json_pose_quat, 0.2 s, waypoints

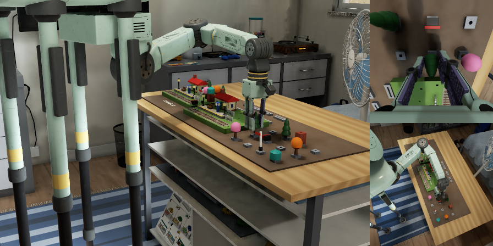R 489 -309 54, -1 0 -100, -95 32 1, 30. Base. Camera -673 -1133 478, 68 67 -29, 70 -71 0
{"arm": {"position": [0.489, -0.309, 0.054], "rotation": [0.002, 0.581, -0.814, -0.002], "gripper": 0.030}, "base": [0.000, 0.000, 0.000]}

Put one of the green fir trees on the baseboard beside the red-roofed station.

{"arm": {"position": [0.506, -0.288, 0.077], "rotation": [0.002, 0.582, -0.814, -0.001], "gripper": 0.021}}
